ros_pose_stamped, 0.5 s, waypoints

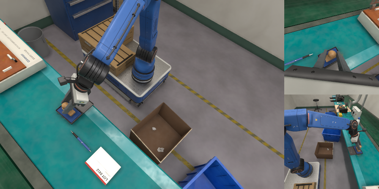R 357 -808 68, -30 -51 -81, -85 52 0, 41. Camera 768 -865 750, -25 45 -86, 75 65 12
pose: {position: {x: 0.3566, y: -0.8077, z: 0.0677}, orientation: {x: 0.465, y: -0.829, z: 0.154, w: 0.270}}
gripper: {position: 0.0407}

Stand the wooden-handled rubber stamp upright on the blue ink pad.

pose: {position: {x: 0.3641, y: -0.7960, z: 0.0873}, orientation: {x: 0.466, y: -0.829, z: 0.151, w: 0.269}}
gripper: {position: 0.1278}
